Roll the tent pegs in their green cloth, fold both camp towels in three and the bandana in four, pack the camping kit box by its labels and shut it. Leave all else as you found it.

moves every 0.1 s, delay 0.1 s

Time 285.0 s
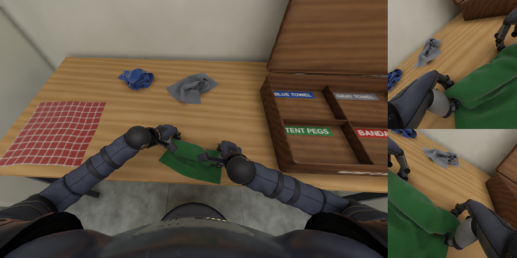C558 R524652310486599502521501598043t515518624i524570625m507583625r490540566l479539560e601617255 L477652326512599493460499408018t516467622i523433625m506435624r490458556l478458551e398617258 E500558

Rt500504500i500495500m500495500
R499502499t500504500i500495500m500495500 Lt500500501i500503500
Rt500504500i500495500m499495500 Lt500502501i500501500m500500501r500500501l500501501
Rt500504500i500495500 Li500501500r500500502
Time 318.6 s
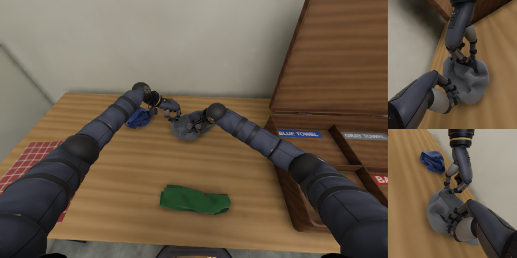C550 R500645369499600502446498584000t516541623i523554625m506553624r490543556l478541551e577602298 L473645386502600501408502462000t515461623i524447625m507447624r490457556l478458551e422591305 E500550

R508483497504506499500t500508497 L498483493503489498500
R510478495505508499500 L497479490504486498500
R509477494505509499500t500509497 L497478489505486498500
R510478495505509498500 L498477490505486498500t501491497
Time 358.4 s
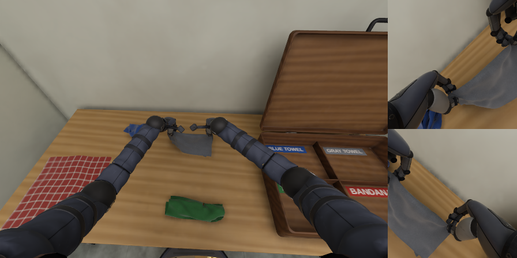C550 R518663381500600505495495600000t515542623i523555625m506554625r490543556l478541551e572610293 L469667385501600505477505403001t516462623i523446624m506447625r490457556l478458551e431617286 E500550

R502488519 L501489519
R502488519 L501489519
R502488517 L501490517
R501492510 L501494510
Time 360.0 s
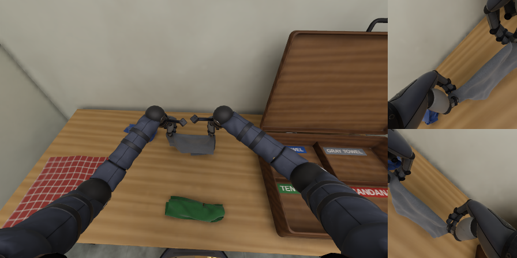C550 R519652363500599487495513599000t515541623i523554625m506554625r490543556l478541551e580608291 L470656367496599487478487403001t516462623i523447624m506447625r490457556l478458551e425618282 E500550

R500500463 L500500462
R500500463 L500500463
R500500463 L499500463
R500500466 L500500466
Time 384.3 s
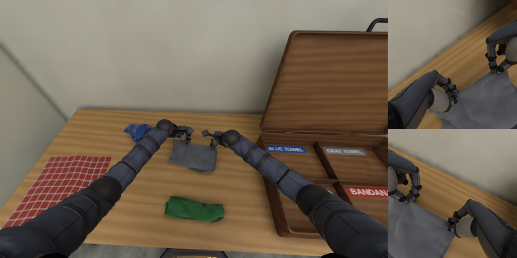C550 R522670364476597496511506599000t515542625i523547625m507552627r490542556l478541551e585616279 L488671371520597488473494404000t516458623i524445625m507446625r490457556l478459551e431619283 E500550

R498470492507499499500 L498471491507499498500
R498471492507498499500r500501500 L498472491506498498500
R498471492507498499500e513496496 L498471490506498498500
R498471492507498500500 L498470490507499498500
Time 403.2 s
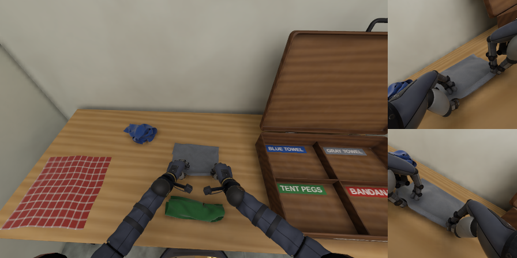C550 R522687333478594527500472596000t515542625i523547625m507552626r490543556l478542551e587629240 L488688337526594522483527405025t515473624i524433625m506433625r490459565l479461558e432635234 E500550

L500494499l500500501
L500487497
L500483496
L498483497500500501500
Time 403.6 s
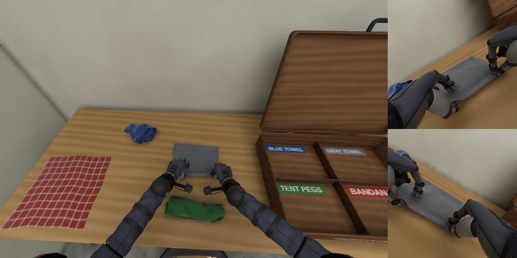C550 R522687333478594527500472596000t515542625i523547625m507552626r490543556l478542551e587629240 L488684336526594522483527405027t515474624i524432625m506432625r490459566l479461560e431634233 E500550

L489487499498499505500e488498503
L478490502496498509500e485498507
L473491504496497511500e488498508
L473492504496497511500e491498508
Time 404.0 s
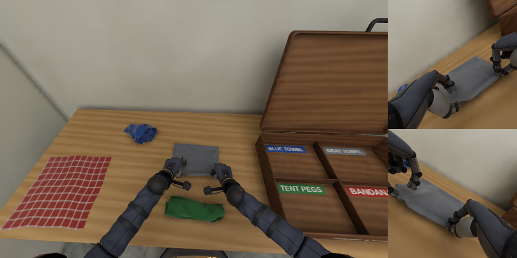C550 R522687333478594527500472596000t515542625i523547625m507552626r490543556l478542551e587629240 L481679336517597519483522404027t515474624i524432625m506432625r490459566l479461560e426634235 E500550

L483495502497498507500
L494498501
hold
hold
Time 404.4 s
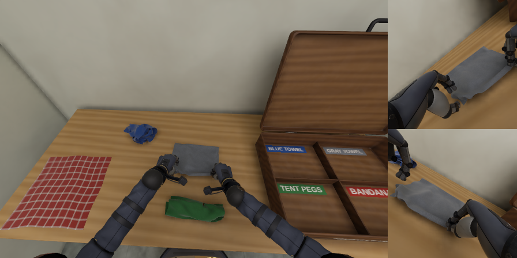C550 R522687333478594527500472596000t515542625i523547625m507552626r490543556l478542551e587629240 L475677336508598516484518403027t515474624i524432625m506432625r490459566l479461560e424633236 E500550

hold
hold
L500503502507501499500
L500506503514502497500
L499507502516502496500
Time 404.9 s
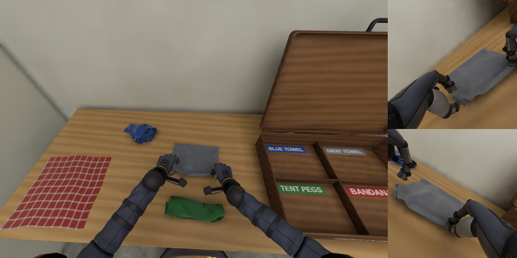C550 R522687333478594527500472596000t515542625i523547625m507552626r490543556l478542551e587629240 L475678337510596526483528405027t515474624i524432625m506432625r490459566l479461560e424633233 E500550

L499507502516502496500
L500507503517502496500
L499508503516502497500
L500509502509501498500
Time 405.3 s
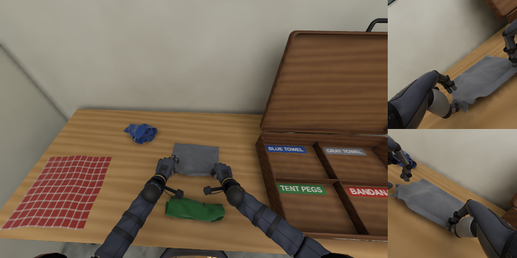C550 R522687333478594527500472596000t515542625i523547625m507552626r490543556l478542551e587629240 L475681340517586548482551416027t515474624i524432625m506432625r490459566l479461560e430634225 E500550

L500509502
L500509502501500500500
L500510502
L500509502
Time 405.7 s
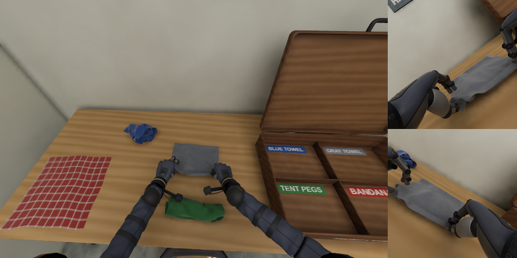C550 R522687333478594527500472596000t515542625i523547625m507552626r490543556l478542551e587629240 L475685340517585550482553417027t515474624i524432625m506432625r490459566l479461560e434634225 E500550

L500508502
L500505502
L500502501
hold
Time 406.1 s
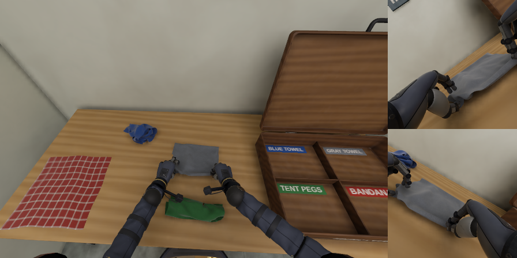C550 R522687333478594527500472596000t515542625i523547625m507552626r490543556l478542551e587629240 L475687341517585550482553417026t515473624i524432625m506432625r490459566l479461560e435634226 E500550

hold
L498501494t500502500
L495501488t500502501
L494500484
L495500484t500504501
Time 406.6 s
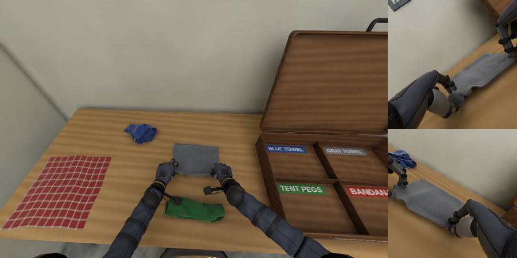C550 R522687333478594527500472596000t515542625i523547625m507552626r490543556l478542551e587629240 L473687337517585550482553417026t515473624i524432625m506432625r490459566l479461560e434634222 E500550

L495501485
L495501487
L496501492
Lt500504500
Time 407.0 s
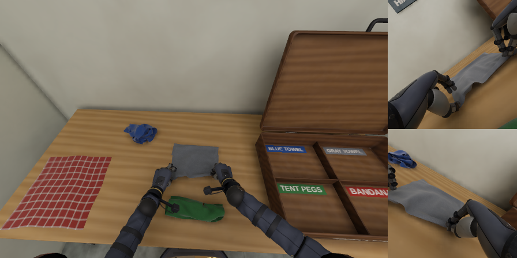C550 R522687333478594527500472596000t515542625i523547625m507552626r490543556l478542551e587629240 L471687331517585551482553417026t515473624i524432625m506432625r490459566l479461560e433633217 E500550

hold
Lt499505500
L501500500499500500500t499505501
L501495500494499501500
L501490500489498503500
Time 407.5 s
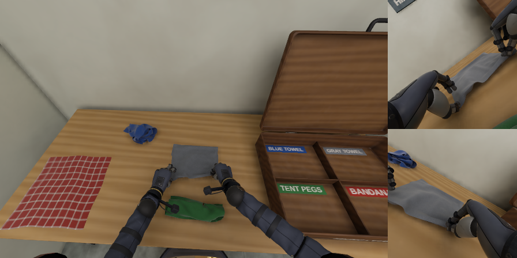C550 R522687333478594527500472596000t515542625i523547625m507552626r490543556l478542551e587629240 L471687331516587547482550415029t515476625i524432625m506432625r490459566l479461560e431632218 E500550

L502488501487498503500t500501500
L503488500487498503500t500498500
L503488500487498503500t500497499
L503488500487498503500t500497500
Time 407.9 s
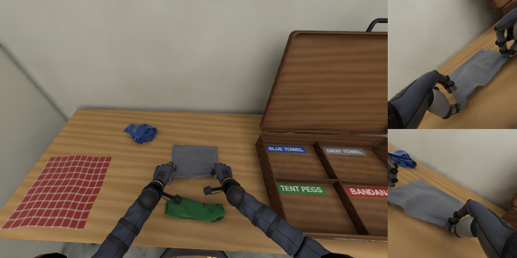C550 R522687333478594527500472596000t515542625i523547625m507552626r490543556l478542551e587629240 L472682330511595530484531406029t515476625i524432625m506432625r490459566l479461560e424632224 E500550

L501493500492499502500e493500513
L500497500
hold
hold
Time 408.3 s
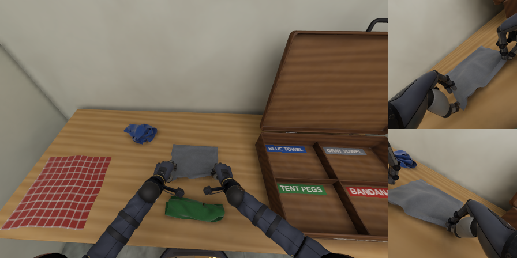C550 R522687333478594527500472596000t515542625i523547625m507552626r490543556l478542551e587629240 L473680330509597523484524404027t515474625i524432625m506432625r490459566l479461560e422632227 E500550

L507505501498498499500t500499500
L513510503495495497500t501494499i500502500m500502500l500500499
L516511504495495497500t500498500l501500500e516504510
L515511504495495498500t500495499l500500499e508503513
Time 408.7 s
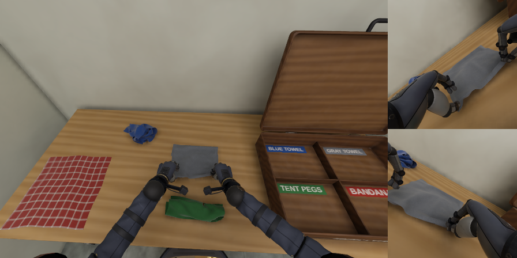C550 R522687333478594527500472596000t515542625i523547625m507552626r490543556l478542551e587629240 L477683331511598518490520402022t515471624i524433625m506433625r490459566l479461559e428634229 E500550

L509510503t500502500l500501500e502501512
L503510502499499499500t500502500e498500507
L500510502e495499506
L499509501l501500500e495499506
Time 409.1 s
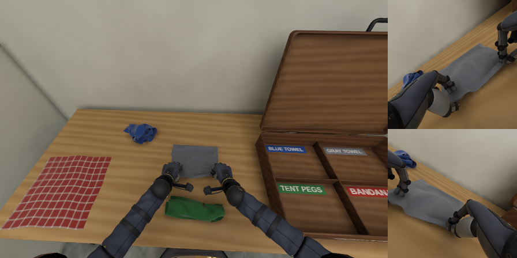C550 R522687333478594527500472596000t515542625i523547625m507552626r490543556l478542551e587629240 L480688332512598516493517402023t515472624i523434625m506434625r490459566l478462559e428634234 E500550

L499505501e497499503
Le499500501
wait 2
L501501501t500496500i500504500m500504500
L501501502m500505500
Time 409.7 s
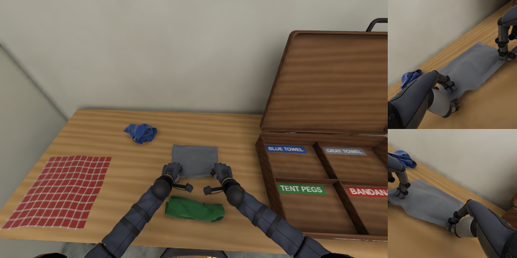C550 R522687333478594527500472596000t515542625i523547625m507552626r490543556l478542551e587629240 L479689332512598516493517402023t515472624i524434625m506434625r490459566l479461559e427634235 E500550

L500501502t500496500i500505500m500505500
L500500502t500499500i500501500m500501500
Lt500494498i500503499m500503499r500500499l500499499
Lt501489497i499505498m500505498r500500497l500500497
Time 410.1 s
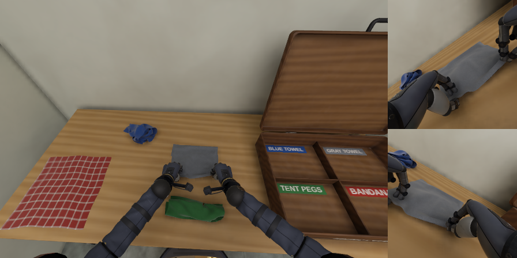C550 R522687333478594527500472596000t515542625i523547625m507552626r490543556l478542551e587629240 L479689333512598516493517402015t515468624i524439625m506439625r490459566l479461559e427634235 E500550

L500500500t501488497i499505499m500505498
Lr500500497l501500497
Li500503500m500502500r500500497
Lt500496499m500503499l501499498
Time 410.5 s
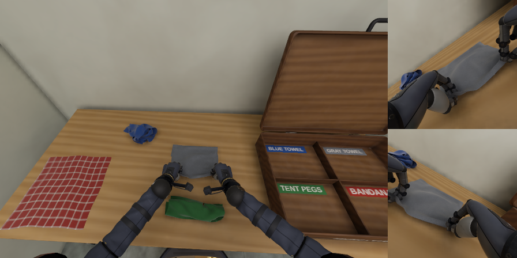C550 R522687333478594527500472596000t515542625i523547625m507552626r490543556l478542551e587629240 L479689333512598516493517402000t516458622i523443624m506443624r490459561l479461555e427634235 E500550

Li500504499r500500497l500500498
Lt500495499m500504499l500500498
Lt500495498i499504499r500499497l500500498
Lt500494498l500499498
Li499505499m499504499r500499498
R500499500 L500499500l500499499
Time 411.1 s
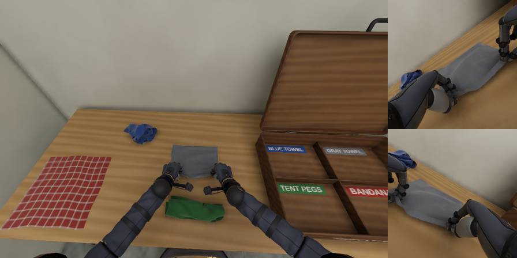C550 R522687333478594527500472596000t515542625i523547625m507552626r490543556l478542551e587629240 L479689333512598516493517402000t516459622i523444625m506444624r490459557l479460552e427634235 E500550

R500495500 L500494502t500493498r499499499l500499499
R500491500 L500488503i500505498m500504498r499499499
R500489500 L500485504l500499500
R500488500 L500485505t500492497r500499499l500499500
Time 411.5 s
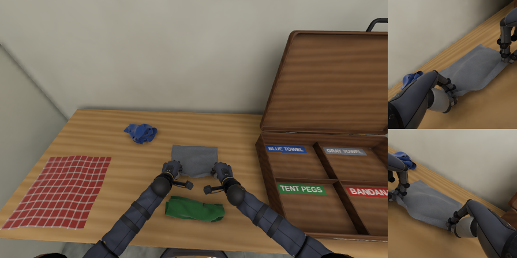C550 R522684333478594527500472596000t515541625i523547625m507552626r490543556l478542551e588628240 L479685334512598516493517402000t516459623i524444625m506445624r490458556l478459551e426634236 E500550

R500487500 L500485505
R500488500 L500485505
R500493500 L500491503
L500497501
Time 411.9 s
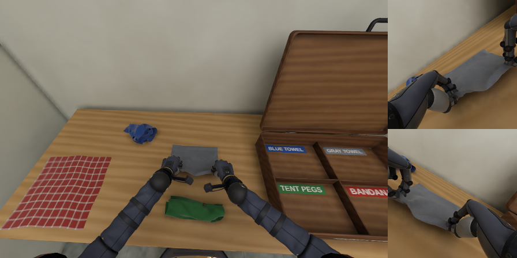C550 R522679333478594527500472596000t515541625i523547625m507552626r490543556l478542551e590627241 L479679336512598516493517402000t516459623i524444625m506445624r490457556l478458551e426634238 E500550

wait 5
R500500501
hold
hold
hold
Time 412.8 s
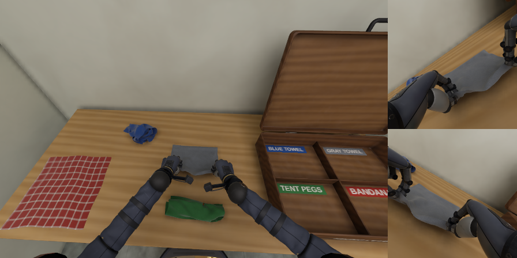C550 R522679333478594527500472596000t515541625i523547625m507552626r490543556l478542551e590627241 L480679336512598516493517402000t516459623i524444625m506445624r490457556l478458551e426634238 E500550

R500484504500500498500 L500485504502500500500
R500469509501500497500e507495513 L499471508504501499500
R500464510501500497500e507494516 L498466511505502499500
R500465510501500496500e505496516 L498466511505502499500
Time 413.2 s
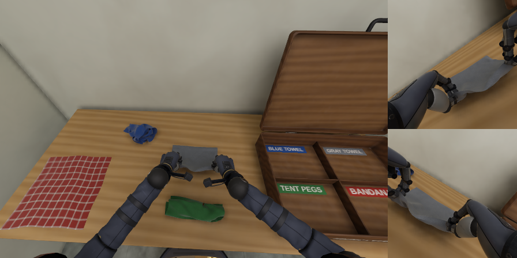C550 R522669336481594528499471596000t515541625i523547625m507552626r490543556l478542551e592626245 L479669339513597521491522403000t516459623i524444625m506445624r490457556l478458551e424633240 E500550

R500464510501500496500e503496516 L499466511504501499500
R500464510501500497500e502496517 L499466510504501499500
R500464510501501497500e501496518 L498466511505501499500
R500465510501501497500 L498467510504501499500
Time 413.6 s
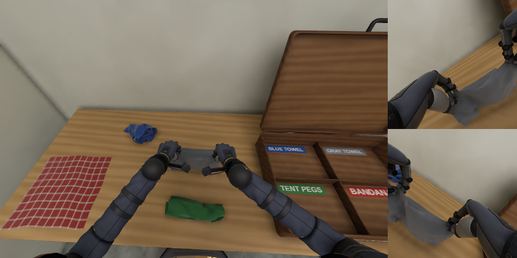C550 R523653341486595530498470595000t515541625i523547625m507552626r490543556l478542551e593624253 L479654344515595527490529405000t516459623i524444625m506445624r490457556l478458551e422632244 E500550

R499466511502500498500 L500467511503501499500
R500468511 L500469511502501500500
R501470511502500500500 L501470511502500500500e499496520
R501470511502500500500 L501470511502500500500
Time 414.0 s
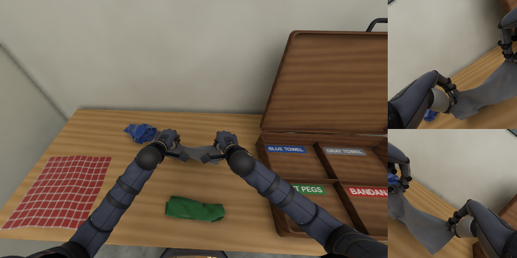C550 R523638346488594532497467594000t515541625i523547625m507552626r490543556l478542551e592622260 L479640349516594531490533406000t516459623i524444625m506445624r490457556l478458551e421631252 E500550

R500469511502500500500 L501469511502500500500
R500469511 L500469511
R500470511502500500500e499491521 L500469511502500500500
R500469511e499490521 L500470512502500500500
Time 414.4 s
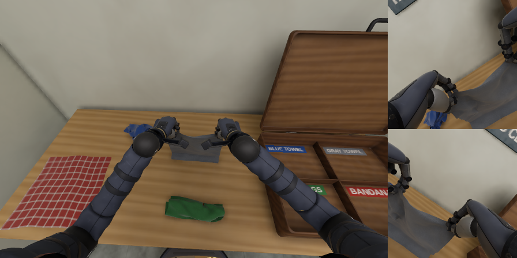C550 R523625351488593535497465594000t515541625i523547625m507552626r490543556l478542551e592619268 L479627354516593534489535407000t516459623i524444625m506445624r490457556l478458551e422629261 E500550

R501469511502500499500 L501470511502500500500
R501472511502500500500 L501471510
R500483506501500500500 L500482506
R500494502
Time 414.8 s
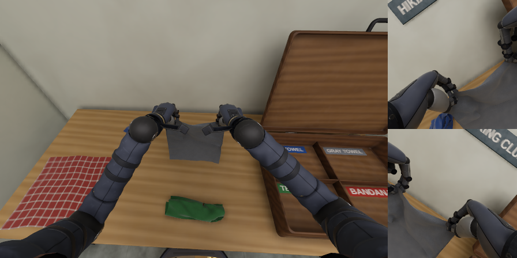C550 R523614355488592537497463593000t515541625i523547625m507552626r490543556l478542551e590616275 L479616358516592535489537408000t516459623i524444625m506445624r490457556l478458551e424626269 E500550

hold
hold
hold
hold
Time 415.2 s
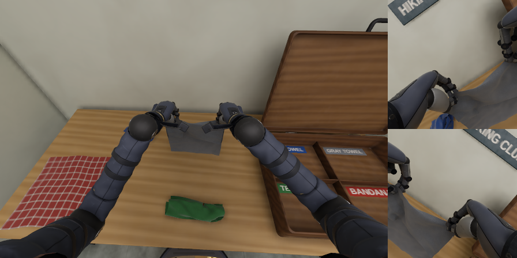C550 R523614355488592537497463593000t515541625i523547625m507552626r490543556l478542551e590616275 L479616358516592535489537408000t516459623i524444625m506445624r490457556l478458551e424626269 E500550

hold
hold
hold
hold
